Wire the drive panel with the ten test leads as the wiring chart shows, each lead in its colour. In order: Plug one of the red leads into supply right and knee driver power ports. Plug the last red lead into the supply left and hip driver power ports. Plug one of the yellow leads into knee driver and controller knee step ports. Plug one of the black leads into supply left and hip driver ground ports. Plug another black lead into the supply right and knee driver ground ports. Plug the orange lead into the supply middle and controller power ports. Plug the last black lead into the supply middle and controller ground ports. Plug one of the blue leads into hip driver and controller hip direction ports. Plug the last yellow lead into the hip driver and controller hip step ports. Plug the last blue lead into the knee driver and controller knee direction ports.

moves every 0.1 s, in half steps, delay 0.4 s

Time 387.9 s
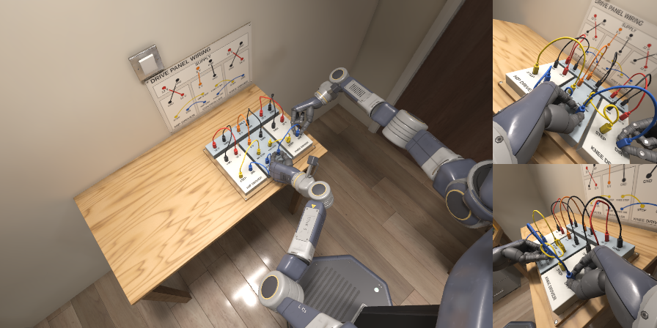C563 R539729396481562424402496521000t518538623i516558625m507545563r490543556l478542551e609683366 L521729371504548587600497497000t522458623i517439627m507455563r490457556l479459549e513707257

Rt503538477i508460474 Lt496496497i502514494m500500504r500501504l501501503
L496494497t495509501i500499498m500503508r500502508l502503507
L496494499500502500500t496510501i500497498m499501509l501502508
L496492501494504501500t497510501i500497499m499500508l501501508
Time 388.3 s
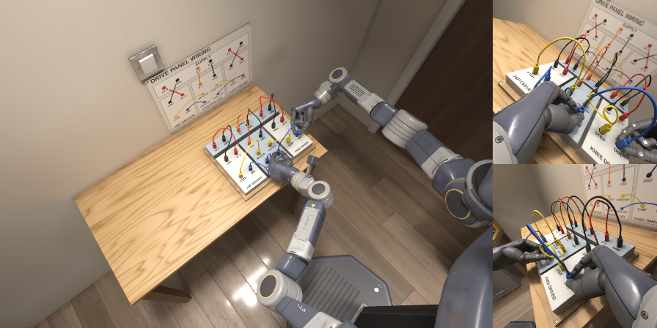C563 R539729396482562424402497521000t518538623i516558625m507545563r490543556l478542551e609683366 L521728371504548587600496498000t521459623i516439627m507455563r490457556l478458550e512706257

L493492503485506503500t499505500i500498499m499498506r500500502l500499506
L493490507475508504500t500501500m500499503r500500502l501499504
L492486509469508505500t500499500l500499502
L492486511467510504500l500500499
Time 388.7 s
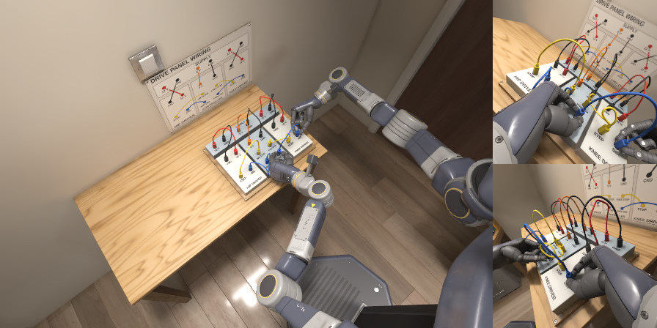C563 R539729396482562424402497521000t519539623i517558625m507545563r490543556l478542551e609684366 L521727371504549587600495498003t516466624i515438626m507458570r490459563l479462555e512706257

L494488509467510504500i499499501
L494486509469510505500
L495486507471508505500t500496500i500501501
L497490504481506503500t500495500i500505500m500499500
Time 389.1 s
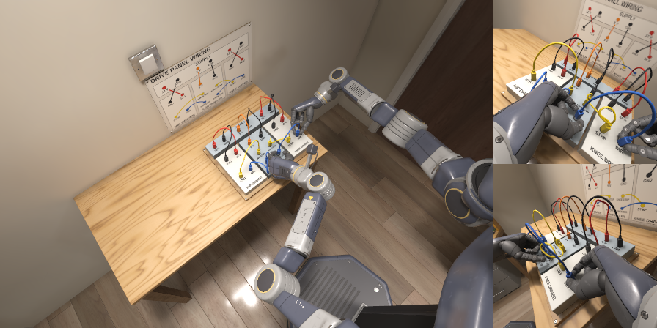C563 R539729396482562424402497521000t519539623i517558625m507545563r490543556l478542551e609683366 L520726372506563578600497494009t515471624i516437625m506457575r490459566l479461561e510702261

L498494502492504501500i501506500e494484511
Lt500496500i501506500m500500499
Lt500496500i501506500
Lt500499500i500502500
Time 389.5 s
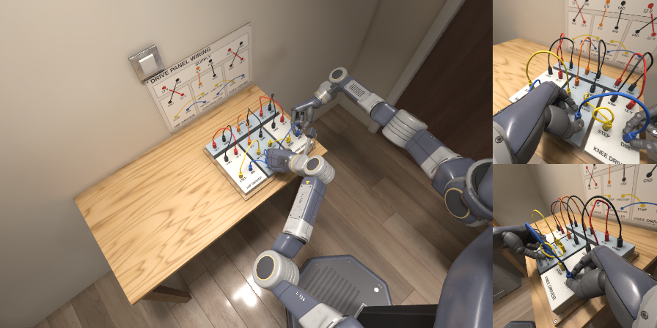C563 R539729396482562424402497521000t519539623i517558625m507545563r490543556l478542551e609683366 L520724373509579560599498489009t515470624i515435626m506457575r490459566l479461560e510695269

Lt500492498i501509497m500500499r500500499l500500499
Lt501484495i502516494m500500497r500500497l501500497
Lt502480493i503520492
Lm500500497r500500497
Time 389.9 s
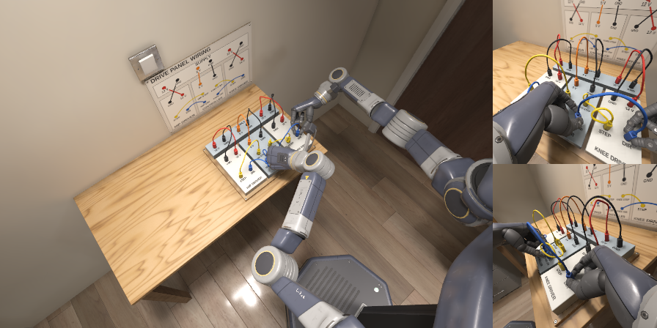C563 R539729396482562424402497520000t519539623i517558625m507545563r490543556l478542551e609684366 L520724373509582557599498487002t515466625i516441626m506457574r490459566l479461560e509693270

Lm500500497r500500497l501500497
Lm500500497
Lm500500497r500500497
Lm500500497r500500497l500500498
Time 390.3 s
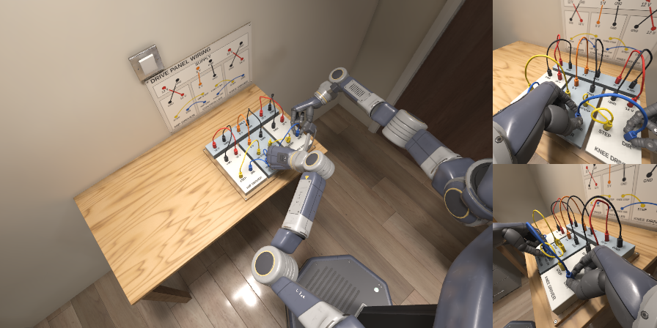C563 R539729396482562424402496520000t519539623i517558625m507545563r490543556l478542551e609684366 L520724373509582557599498487000t514465625i516443626m507457571r490459564l479461558e509693270

Rt502537478i508459474 L498502500
Lm500500497r500499497l500500498
hold
hold
Lt504471487i506528486m500499499r499499499l500499499
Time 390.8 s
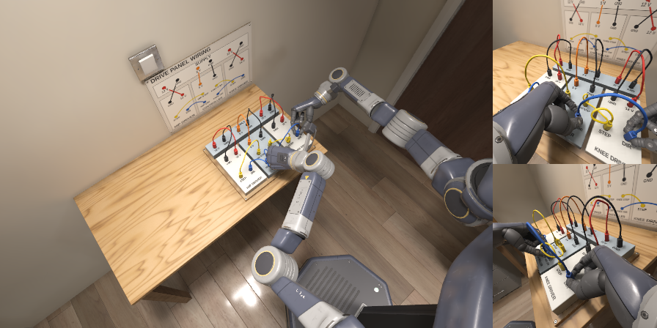C563 R539729396482562424402496520000t519539623i517558625m507545563r490543556l478542551e609684366 L520724373509582557599498487000t514464625i516443626m507457567r490460560l479461555e509693270

Lt506459477i509540475r499498499
L500500500t506458476i509541474
L500502500l500499499
L500506500t507459476i509541473
L500510500i509542473m500499499l500499499
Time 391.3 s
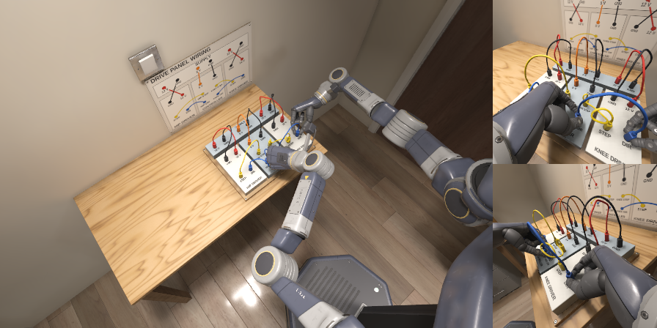C563 R539729396482562424402496521000t519539623i517558625m507545563r490543556l478542551e609684366 L520724373509581557599498487000t515464624i516443626m507456564r490459557l479461552e509693270

L502520498
L503528496
L503536496
L503542496
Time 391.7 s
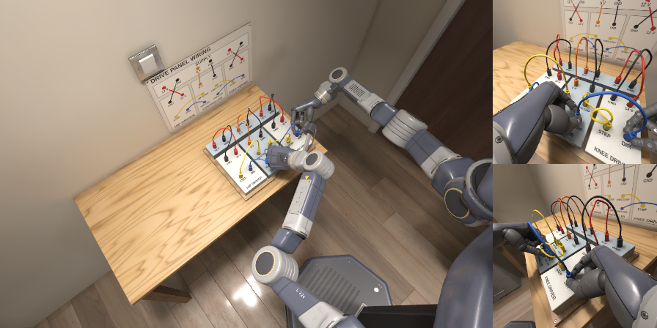C563 R539729396482562424402496521000t519539623i517558625m507545563r490543556l478542551e609684366 L520724374509581557599498487000t514462624i516443626m507456563r490457556l478459551e510693270

L503540496
L502542498
L502534498
hold
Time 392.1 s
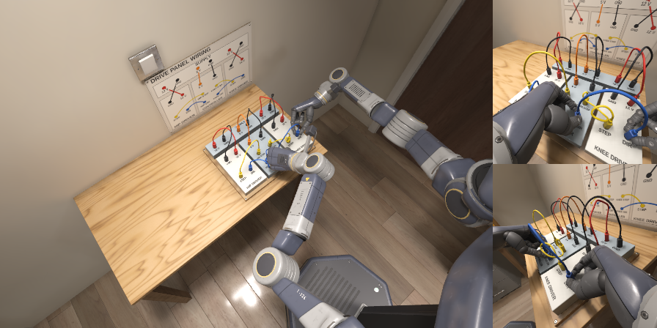C563 R539729396482562424402496521000t519539623i517558625m507545563r490543556l478542551e609684366 L520726373509581558599498487000t515461623i516442626m507455562r490457556l478459551e510694270

hold
R499504496 L500514498
R498496498 L500500500
R498494498 L500496500
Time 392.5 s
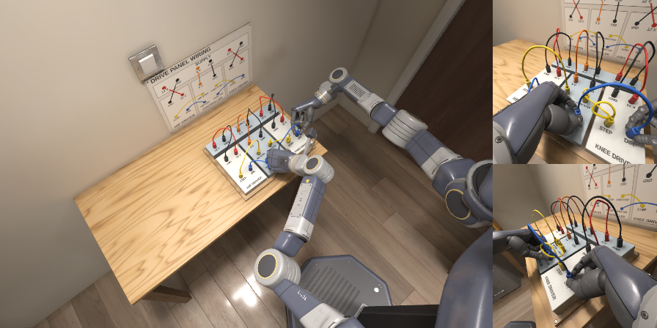C563 R539729396482562424402496521000t518539623i516559625m507545563r490543556l478542551e609683366 L520728373509580559599499487000t517461623i516441626m507455562r490457556l478459551e511695269

Rt501529486i506467483 Lt505462478i509543473
Rt501511496i502488496 Lt504471486i507534482m500500502r500501502l500500501
Rt500499500i500501500 Lt501491496i502514494m499501507r500503504l501501505
R501496496t501498500i500502500 Lt500506501i500498499m499501507r500502508l501503506
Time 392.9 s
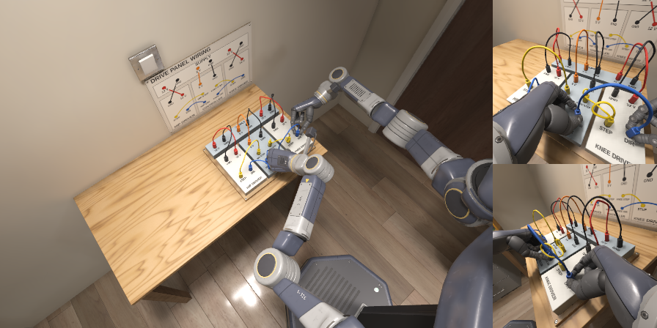C563 R539729396482562424402498521000t518539623i516558625m507545563r490543556l478542551e610684366 L520728373509581558599498487000t516461623i516441626m507455562r490457556l478459551e511695269

Rt501498500i500503500 Lt500508501i500495500m499501510l501502507
Rt501498499i500503499 Lt500508501m500500507r500500505
Li500497500m500501506
Rt500498500i500501500m500500501 Lt500501500m500499505r500500502
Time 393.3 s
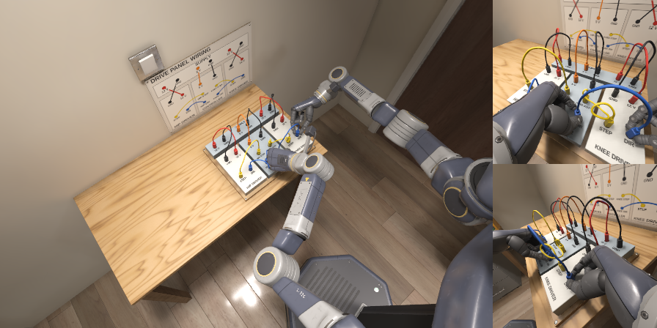C563 R539728396483562424402498521000t517537624i516559626m507545563r490543556l478542551e611684366 L520728374509582557599498487000t515462624i516441626m507455564r490458558l478459552e511694270

Rt498497501i499500501m500501504r500498504l500500503 Li499500500
Rm500500505r500499504l501498505 L497498495
R500496498t498496501i499501500m500499508r500498507l501497506 L497492491t500501500i500499500
R503486507500502500500l500499503 L495478481i500499500e485494493
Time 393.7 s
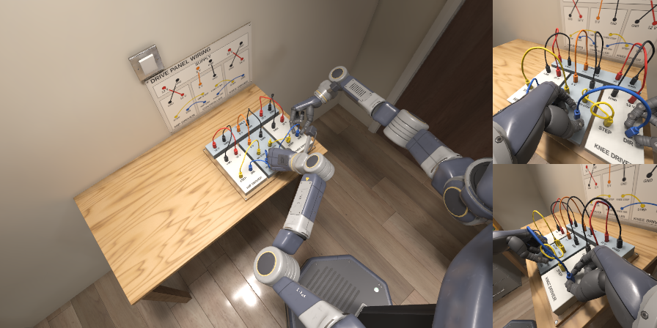C563 R539728396483562424402498521004t518534623i516562625m507545563r490543556l478542551e611684366 L521727374509582557599498487008t515470624i516437626m506457574r490460565l479461559e511694270

R506474513500506500500i500502500m500500502r500499505l500500502 L493460472m500499500
R511456516500510500500t499499500m500500502r500500502l500500502 L493440470m500500499
R516440513500512500500r500500502 L498430475
R522426502500516500500e567502498 L500436486m500500498
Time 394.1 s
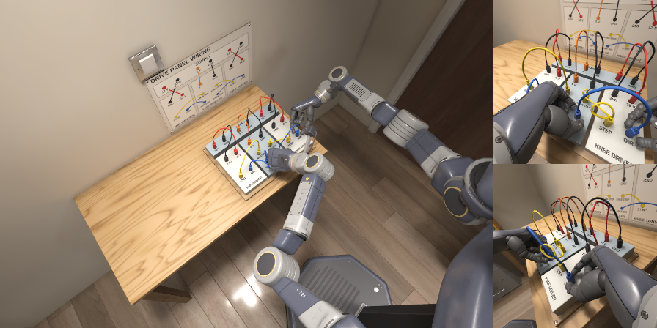C563 R539728397483562424402498521008t516531624i515563626m507545568r490541561l479540555e611684366 L520727373509582557599498487008t515470624i515436626m506456577r490460566l479461559e510695269

R523422488500518500500m499500502l500500501e581506492 L501450494
R519436483500514500500e558506492 L501472496
R510454488500508500500 L500490498
R503474492l501499501 Lm500501499
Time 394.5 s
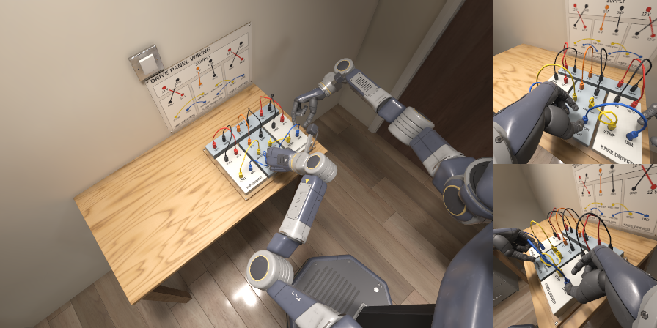C563 R541719401478562425404498527010t515529624i515565626m507544572r490540565l478540558e616682367 L519716368509582557599498487010t515471624i515436626m506456576r490460566l479461559e506693268

hold
hold
hold
hold
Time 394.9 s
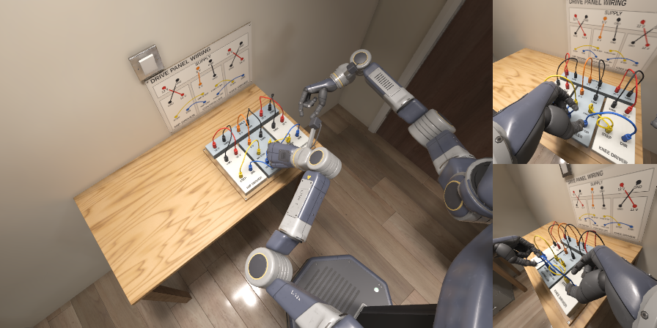C563 R545706399470563428407498537010t515529624i516565626m506544574r490540566l478540559e629684365 L519709367509582557599498487010t515471624i515436626m506456575r490460566l479461559e505690269

hold
L501498496
L501498494
hold
hold
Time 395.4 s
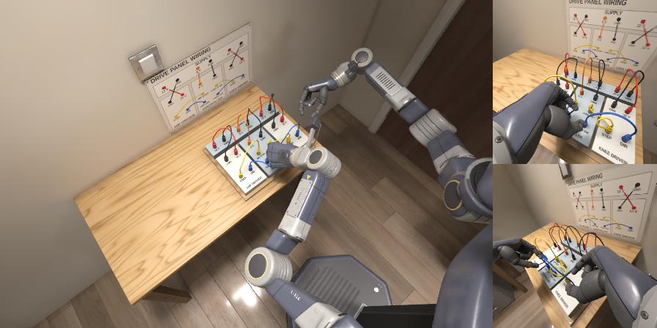C563 R545705399470562428407498537010t515529624i516565626m506544574r490540566l479539560e630684365 L519709368509582557599498487010t515471624i515436626m506457574r490460566l479461559e505690269

hold
R500486498 L500486498
R501472496 L500468498
R503452494 L501442496e493470517
R509436494500502500500t500496500i500504499 L501424492t500504500i500496500e490462521
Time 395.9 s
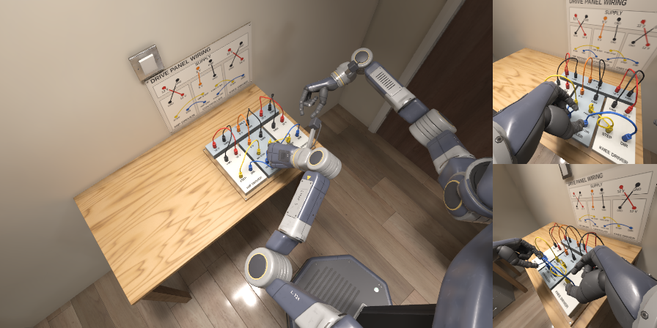C563 R545705399470562428407498537010t515529624i516565626m506544574r490540566l479539560e630684365 L519709367509582557599498487010t515471624i515436626m506457574r490460566l479461559e505690269

R523434488t500487500i500512499 L504422478t500512500i500488500e489466514
R540442481t500480500i500520500 L507430463t500520500i500480500
R558452474t500475500i499525500 L509442441t500525500i500475500
R569460468t500473500i500526500 L512456423t500527500i500474499
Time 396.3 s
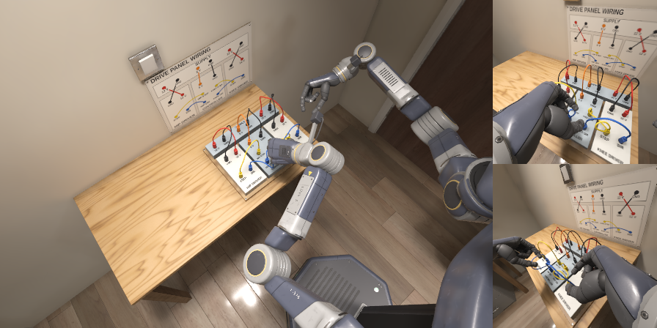C563 R545697398470563428407498537010t515529624i516565626m506544574r490540566l479539560e630682366 L519700367509582557599498487010t515471624i515436626m506457574r490460566l479461559e505687271

R571468466t500478499i500522498e553502479 L513466417t500523499i500478498
R564472469t500486498e546500480 L512472423t500515498
R547478478e531500485 L508478443
R529486485 L505486462
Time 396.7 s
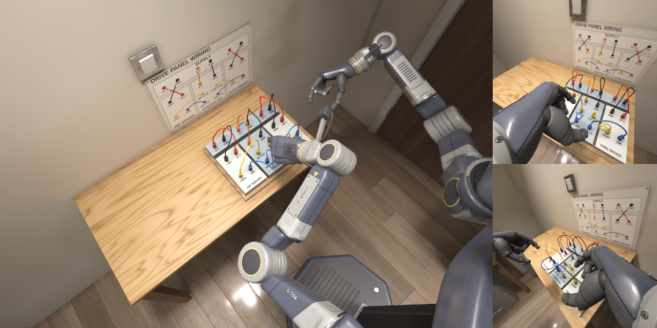C563 R555686394469563428407498538044t515507625i515588626m506544574r490540566l479539560e638680365 L521686357509581557599498487044t515493625i515412626m506457574r490460566l479461559e502682272

R514494492 L501494482
hold
L501500496
hold
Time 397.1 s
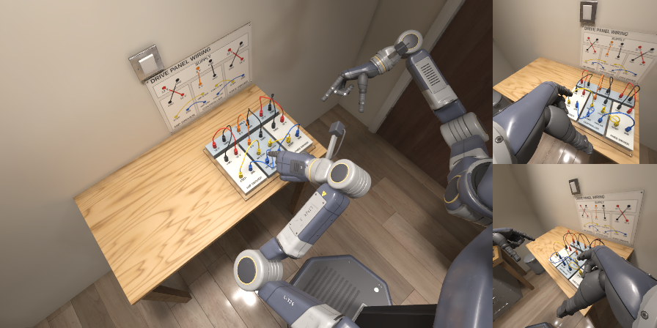C563 R567680389469563428407498538071t515488623i515606624m506544574r490540566l479539560e649681360 L523680343509581558599498487071t515512623i515395624m506457574r490460566l479461559e499683268

hold
hold
hold
hold
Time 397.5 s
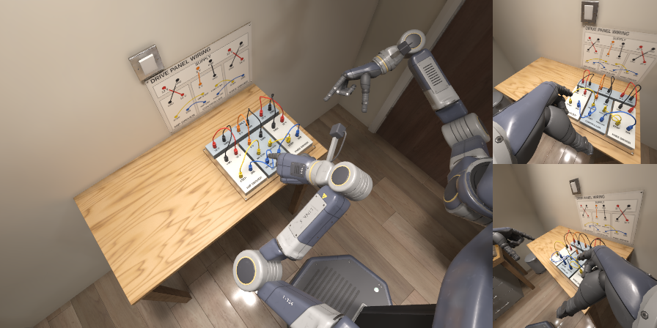C563 R568680389470562428407498538072t515488623i515606624m506544574r490540566l479539560e650681359 L523680342509582557599498487072t515513623i515395624m506457574r490460566l479461559e499684268

hold
hold
hold
hold
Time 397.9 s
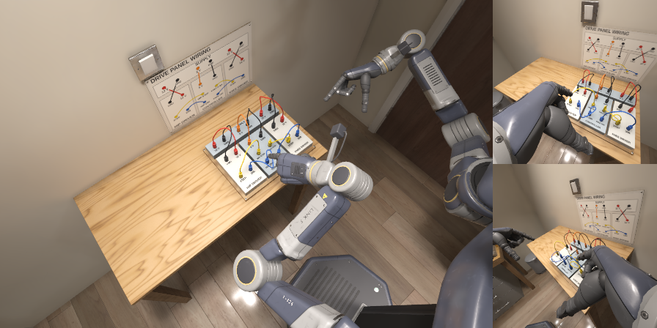C563 R568680389470562428407498537072t515488623i515606624m506544574r490540566l479539560e650681359 L524680342509582557599498487072t515513623i515395624m506457574r490460566l479461559e499684268

hold
hold
hold
hold
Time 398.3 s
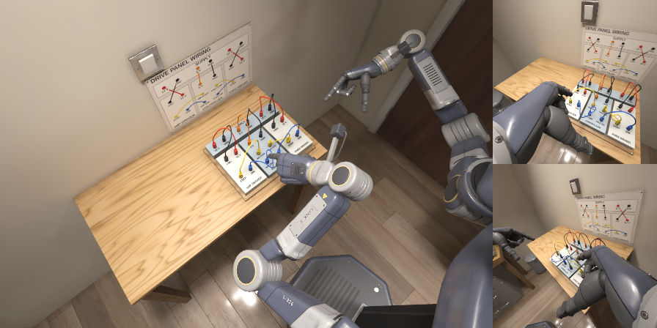C563 R568680389470562428407498537072t515488623i515606624m506544574r490540566l479539560e650681359 L524680342509582557599498487072t515513623i515395624m506457574r490460566l479461559e499684268

done
